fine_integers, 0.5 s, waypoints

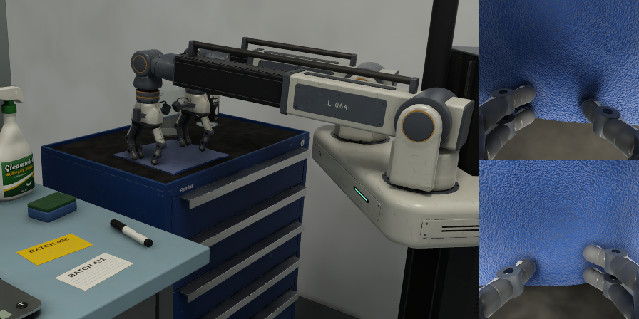R 451 -397 18, 2 -2 -100, 67 -74 2, 45, tips 0 -31 145, 12 31 147, -12 31 147. L 586 -273 19, 2 -1 -100, -67 74 -2, 43, tips 0 30 146, 12 -30 147, -12 -30 147. Camera 605 1209 482, -17 -94 -30, -99 16 4
45114,-39693,1843,29108,11243,203,4487,0,-3128,14535,1151,3072,14670,-1151,3065,14666,58573,-27294,1869,-11317,29128,-316,4295,0,2971,14565,1152,-3021,14683,-1151,-3046,14681

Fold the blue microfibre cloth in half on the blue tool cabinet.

45130,-39647,1514,29108,11264,189,2940,0,-2341,14537,1152,2205,14666,-1152,2194,14661,58518,-27167,1794,-11333,29133,-337,2528,0,1979,14570,1152,-2098,14679,-1151,-2116,14676
